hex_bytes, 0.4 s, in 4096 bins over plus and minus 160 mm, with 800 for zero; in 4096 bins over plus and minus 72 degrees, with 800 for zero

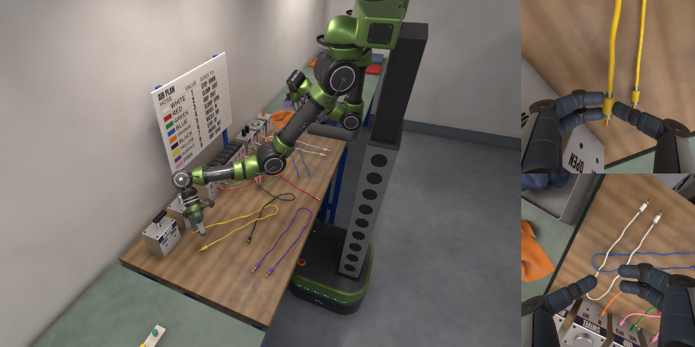R 188 768 1518, 17 98 3, 19 0 -98, 26, tips 0 -22 129, 12 21 130, -12 21 130. L -272 921 787, 2 100 -4, 51 -4 -86, 7, tips 0 12 127, 12 -12 130, -12 -12 130. Base. Camera 969, -2 62 78, 100 3 0

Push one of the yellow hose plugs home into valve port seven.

800800800800800800CB2800800800800800800800800800B7E52471C804809933FFF800800800800800800800800800800800800
